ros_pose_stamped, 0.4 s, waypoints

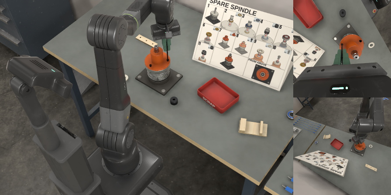R 490 92 195, 0 -1 -100, -80 60 0, 4. Base. Camera -405 -671 1349, 43 45 -78, 64 -77 -9
pose: {position: {x: 0.4901, y: 0.0923, z: 0.1949}, orientation: {x: 0.446, y: -0.895, z: 0.004, w: 0.004}}
gripper: {position: 0.0044}
base: {forward: 0.0000, left: 0.0000, turn_left: 0.000}

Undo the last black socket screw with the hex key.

pose: {position: {x: 0.4855, y: 0.0925, z: 0.1945}, orientation: {x: 0.807, y: -0.590, z: 0.005, w: 0.002}}
gripper: {position: 0.0002}
base: {forward: 0.0001, left: -0.0001, turn_left: -0.001}
